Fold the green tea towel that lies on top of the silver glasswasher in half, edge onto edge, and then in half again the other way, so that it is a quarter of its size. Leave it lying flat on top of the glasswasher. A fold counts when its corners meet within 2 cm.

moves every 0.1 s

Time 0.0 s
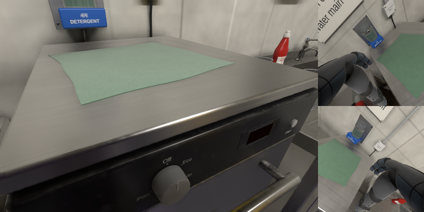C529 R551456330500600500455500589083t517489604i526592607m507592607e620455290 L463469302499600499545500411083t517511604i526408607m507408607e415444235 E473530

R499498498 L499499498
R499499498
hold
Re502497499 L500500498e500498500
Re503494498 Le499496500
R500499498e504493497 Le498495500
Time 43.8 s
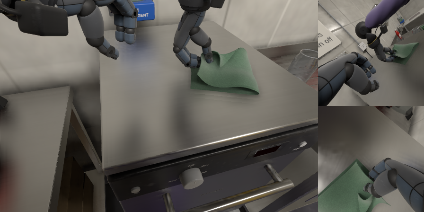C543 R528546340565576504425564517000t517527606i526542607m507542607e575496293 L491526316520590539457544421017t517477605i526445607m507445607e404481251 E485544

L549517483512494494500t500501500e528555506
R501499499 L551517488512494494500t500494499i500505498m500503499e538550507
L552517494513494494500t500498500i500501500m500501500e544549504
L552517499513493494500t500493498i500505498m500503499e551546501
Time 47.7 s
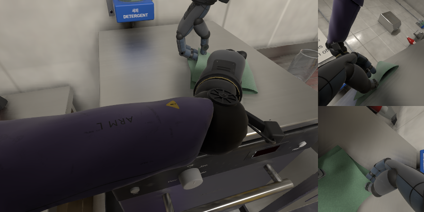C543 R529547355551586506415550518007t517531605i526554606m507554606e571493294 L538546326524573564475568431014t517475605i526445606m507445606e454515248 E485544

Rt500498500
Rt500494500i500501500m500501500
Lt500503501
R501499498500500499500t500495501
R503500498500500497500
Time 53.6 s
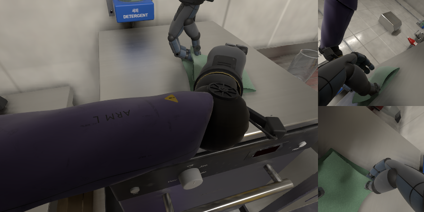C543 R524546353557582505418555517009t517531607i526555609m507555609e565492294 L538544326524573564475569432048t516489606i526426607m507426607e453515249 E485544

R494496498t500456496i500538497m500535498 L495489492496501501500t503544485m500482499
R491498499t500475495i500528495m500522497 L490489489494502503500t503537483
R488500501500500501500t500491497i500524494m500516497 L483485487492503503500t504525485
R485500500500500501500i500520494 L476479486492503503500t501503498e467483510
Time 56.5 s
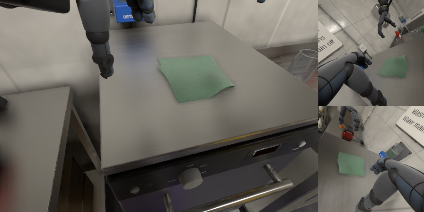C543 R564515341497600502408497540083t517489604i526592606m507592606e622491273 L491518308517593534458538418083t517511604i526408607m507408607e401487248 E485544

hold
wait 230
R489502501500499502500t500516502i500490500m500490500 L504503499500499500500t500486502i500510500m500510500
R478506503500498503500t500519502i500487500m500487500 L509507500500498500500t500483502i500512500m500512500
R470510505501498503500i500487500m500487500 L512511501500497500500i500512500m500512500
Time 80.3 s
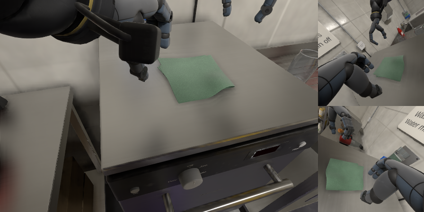C543 R543522346489599503407489535046t517510606i526571606m507571606e609498280 L500526310515593535464538415046t517490606i526429607m507429607e412494251 E485544

R457513507502497505500t500502500i500497500m500497500 L518512502501495500500t500498500i500503500m500503500
R457513507502497505500t500510499i500491499m500495500 L518512502500495500500i500502500m500502500
R458514508502497505500t500498500i500497500m500497500 L518512502500494500500t500501500i500501500m500501500
R458514508502497506500 L517512502501493500500t500494499i500506499m500504499e525509505
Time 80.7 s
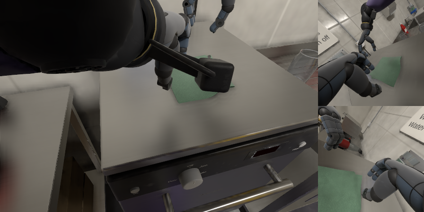C543 R524529350482598504406481530034t517517605i526566606m507566606e596503285 L508532311512593536471538412042t517489606i526432607m507432607e422500253 E485544

R459515507502496507500 L517512502501493500500t500499500i500501500m500501500
R459517507502495507500 L517513503501492500500t500493499i500505499m500503499
R461519506503495508500 L517515503501491499500t500501500i500498500m500498500
R468522505503494510500 L514517502501490499500
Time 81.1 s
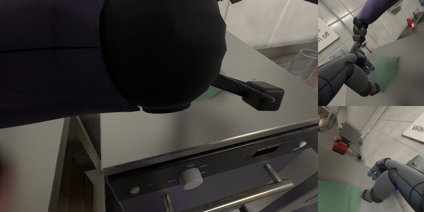C543 R507537354471595505407470523039t517513606i526567606m507567606e579506287 L516538313508592538482539410035t517485606i526434606m507434606e434505254 E485544

R476523504503494511500 L510518502501489500500
R486519502503494510500 L506515502501489500500
R494514499503495508500 L503511501501491500500
R498509498503497506500 L501507499501494500500
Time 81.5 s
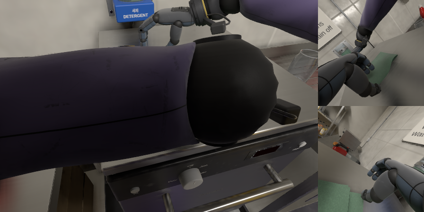C543 R500545356457590505411456513039t517513606i526568606m507568606e568507287 L519545314502592540496540409039t517487606i526432606m507432606e443510252 E485544

R499505497502498504500 L499504499501496500500e506499501
L498501502e503497502
Rt500499500 L498499505
R499500498 L497499506
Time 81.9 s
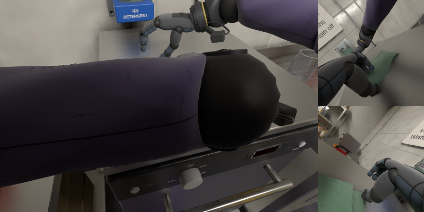C543 R499547356453588506413453511039t517513606i526568606m507568606e566507287 L519547316500591541500541409040t517487606i526432606m507432606e445510253 E485544

L497499508
L496499510
Rt500498500 L496499510t499501500
L496499509
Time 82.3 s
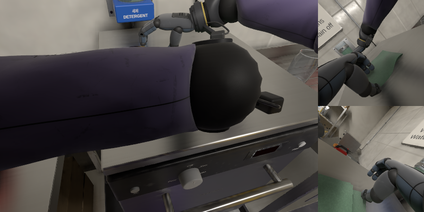C543 R499547356453588506412453511039t517513606i526568606m507568606e566507287 L517547320500591541500541409040t517487606i526432606m507432606e445509253 E485544

L497499507
L498499504
hold
Rt500498500 L499499499500500500500
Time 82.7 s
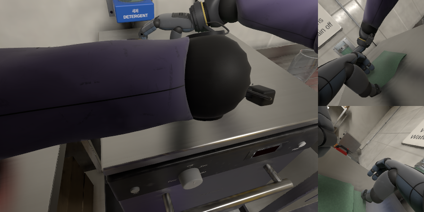C543 R499547356453588506412453511039t517513605i526568606m507568606e566507287 L517547323500591540500540409040t517488606i526432606m507432606e445509254 E485544

hold
Rt500497500 Lt500495500i500505500m500505500
L498500500
L496500501t500495500
Rt499497500 L496500502t500495500i500504500m500504500
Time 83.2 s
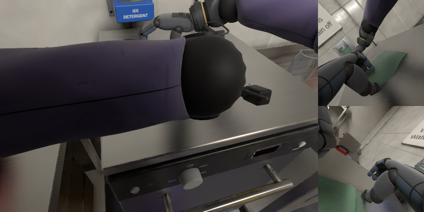C543 R499547356453588506412453511039t517513605i526568606m507568606e566507287 L516547323500591541500541409032t517484606i526437606m507437606e445509254 E485544

L497500503i500502500m500501500
L498500504t501486497i500509498m500505499
L498500504t502476492i500517494m500509497
L498499503t502476492i500518494m500510498
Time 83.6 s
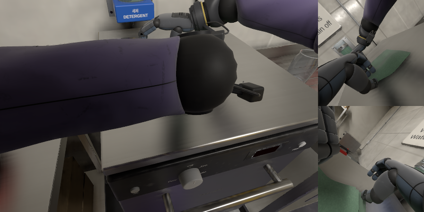C543 R499547356453588506413453511040t517512605i526568606m507568606e566507287 L515547325500591541500541409006t518468602i526446604m507446604e445508254 E485544

L499498502t499509502i500496501m500496501
hold
Lt498518505
Rt500498501
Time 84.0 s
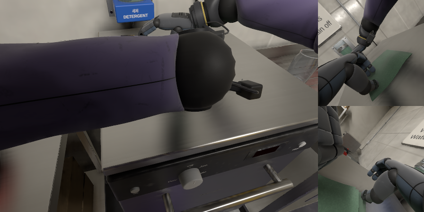C543 R499547356453588506413453511040t517512605i526568606m507568606e566507287 L515547326501591541500541409022t517477605i526440606m507440606e445508254 E485544

Lt500504501
L499499499t500507501i500496501m500496501
L499495499t500508501
L499490498t500509500
L500487496i500499500m500499500
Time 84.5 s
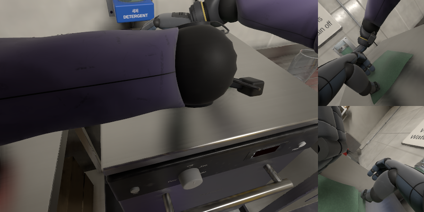C543 R499547356453588506413453511039t517513606i526568606m507568606e566507287 L515545326500591541500541409032t516484606i526436607m507436607e445508254 E485544

Rt499497500 L502486492t500501500e497493504
L503489486t500498500
Rt499497499 L505494481
L505502481
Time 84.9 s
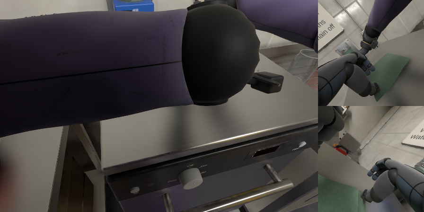C543 R499547356453588506412453511040t517512606i526568606m507568606e566507287 L516541321500591541500541409033t517485606i526436607m507436607e444507255 E485544

L503507485
L501510490t500499500
L500510495
L500509498
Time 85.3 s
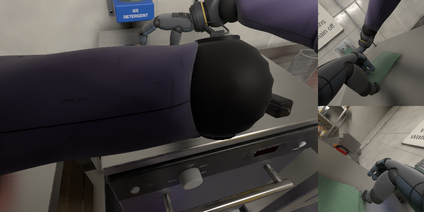C543 R499547356453588506412453511040t517512605i526568606m507568606e566507287 L517546317500591541500541409032t517484606i526436607m507436607e444510253 E485544

L500505500
L500502499
Rt500498501 L499501499
hold
hold
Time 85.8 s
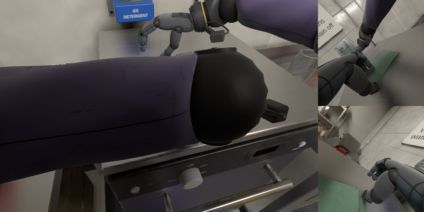C543 R499547356453588506413453511040t516512606i526568606m507568606e566507287 L518547317501591541500541409031t516483605i526436607m507436607e444510253 E485544

L498500503
L497500507t501502500
Rt500497500 L497500509
L497500508
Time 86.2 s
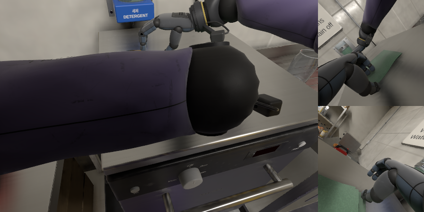C543 R499547356453588506412453511039t517513606i526568606m507568606e566507287 L517547320501591541500541409032t517483605i526436607m507436607e444510253 E485544

L496501508
L496501508e501495503
L497501507t499501501
L497501506
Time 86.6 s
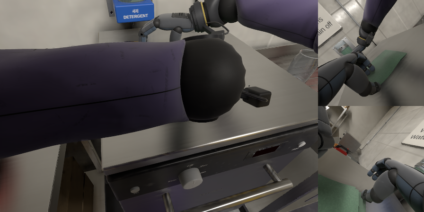C543 R499547356453588506412453511039t517513606i526568606m507568606e566507287 L516547323501591541500541409032t518483605i526436607m507436607e445508254 E485544

L497501505
L496501506t499501500
L497501506
L497501504t498502500
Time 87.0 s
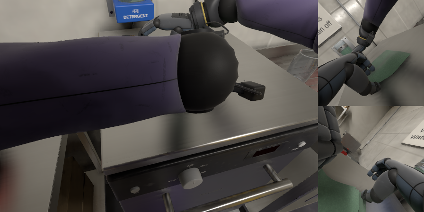C543 R499547356453588506412453511039t517513606i526568606m507568606e566507287 L516547326501591540499540409032t517483606i526436607m507436607e445508254 E485544

L498501502
Rt500497500
hold
hold
R500497498
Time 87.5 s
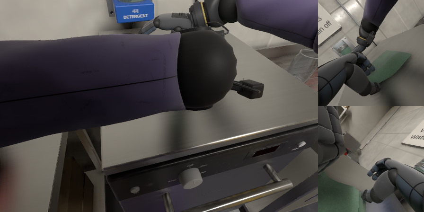C543 R499547356453588506412453511039t517513606i526568606m507568606e566507287 L516547326501591540499540409032t517484606i526436607m507436607e445508254 E485544

R501493498 Lt499501500
R504486500t500497500 L497501500498500501500
R507479501t500501500 L497502501496500501500
R514475501500500497500t500502500 L498501502492499500500
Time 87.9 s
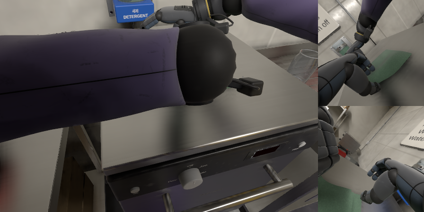C543 R501542357453588506412453511042t516510606i526568606m507568606e569507287 L515547326500593538499538407032t517484606i526436607m507436607e446507255 E485544

R520474499499500494500 L498502503488499500500
R526475499499500492500e525489505 L498501504487500500500
R528479497499500492500t500501500e525488505 L498501503487500500500
R524484497499500493500 L498500503487500500500
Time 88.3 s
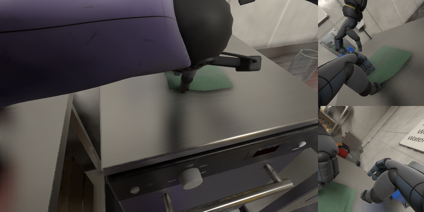C543 R512533357463593505408463512040t517512606i526568606m507568606e579503289 L515548327500598519500519402033t517484606i526436607m507436607e448504256 E485544

R516489496499500495500 L499499502489500500500e509486507
R508494497 L498499502493500500500t499500500
R502497497500499499500 L498498503t500499500e504489505
R499498498 L498498503
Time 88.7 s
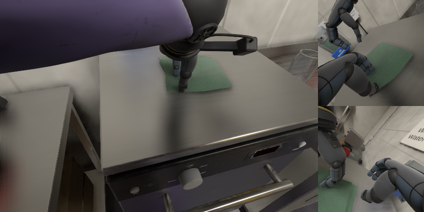C543 R517530356468594504406467512040t517512606i526568606m507568606e583502289 L515548329500600508500508400033t516485606i526436607m507436607e451499258 E485544

L498498502500500500500
L499499500t501499500
hold
hold
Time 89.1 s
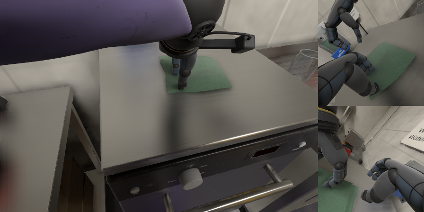C543 R516530356468595504406467511040t517512606i526568606m507568606e583502289 L514548330500600508500508400033t516484606i526436607m507436607e451498259 E485544

R507497497 L499497498507500500500
R515495496 L499496496513500500500
R523494495 L499495495515500500500
R528493494 L499495496516500500500
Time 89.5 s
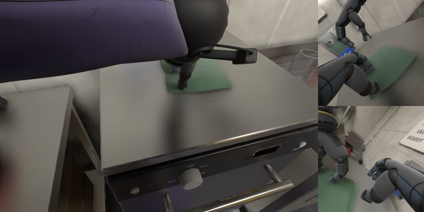C543 R522529355468595504406467511040t517512606i526568606m507568606e588502287 L514547329500597522500522403032t517484606i526436607m507436607e448501258 E485544

R531492494 L499495497515500500500
R532491495 L499496499513500500500
R528493495 L498497503508500500500e499508495
R522494495 L497497508
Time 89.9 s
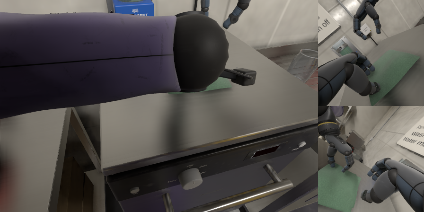C543 R537526353468595504406467511040t517512606i526568606m507568606e598502284 L514546331500592540500540408032t517484606i526436607m507436607e446504256 E485544

R515495496 L497498512501500500500
R509497497 L497498515
R503498498 L496498517
L496498518
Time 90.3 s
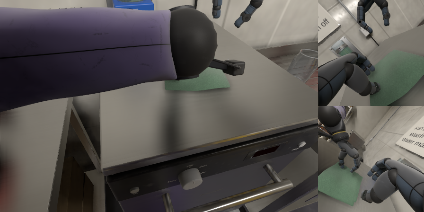C543 R541525353468595504406467511040t517512606i526568606m507568606e600502283 L513545338500591541500541409032t517484606i526436607m507436607e449503257 E485544

L496499519
L496499519
L496498518
L496498517
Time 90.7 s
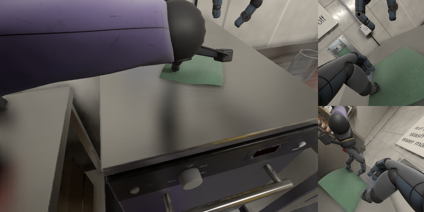C543 R541525353468595504406467511040t517512606i526568606m507568606e600501283 L512545346500591540500540409032t517484606i526436607m507436607e454501257 E485544

L497499514
L497499511
L497498506
hold
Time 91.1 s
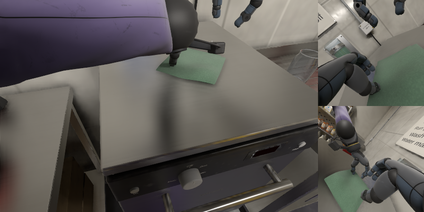C543 R541525353468595504406467511040t517512606i526568606m507568606e599501283 L511545352500591540500540409032t517484606i526436607m507436607e460499258 E485544

Lt500499499
hold
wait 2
L499492498499502500500t500500501
L498484498498503500500
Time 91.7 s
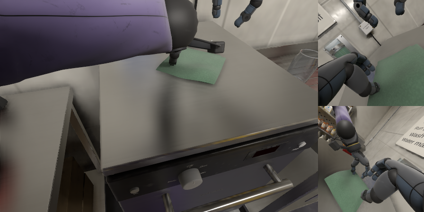C543 R541525353468595504406467511040t517512606i526568606m507568606e599501283 L511545352500592540499540408031t517483605i526436607m507436607e459498258 E485544

L494476497498505500500
L490472495497506500500
L483468493495507500500e467484508
L479468490495508500500e463481507
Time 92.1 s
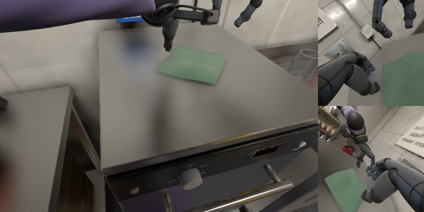C543 R541525353468595504406467511040t517512606i526568606m507568606e600501283 L507533351503594535491535407031t517483606i526436607m507436607e447494261 E485544

L478474490496507500500e465482504
L481483490497505500500e474487502
L489491493498503500500
R500498498
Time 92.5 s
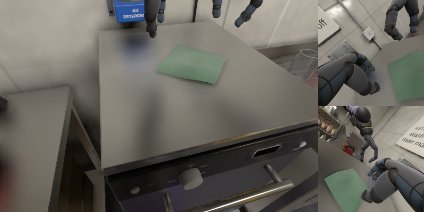C543 R541525353468595504406467511040t517512606i526568606m507568606e600501283 L500526347506595531483531406031t517483606i526436607m507436607e436488262 E485544

hold
L499499499
hold
hold
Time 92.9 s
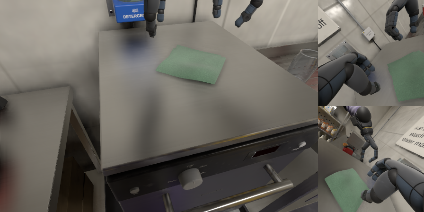C543 R541525353468595504406467511040t517512606i526568606m507568606e600501283 L500526347506595530483531406031t517483606i526436607m507436607e435488262 E485544

L498499498
L498499498
hold
hold
R492503501501503501500t500504500i500498500m500499500
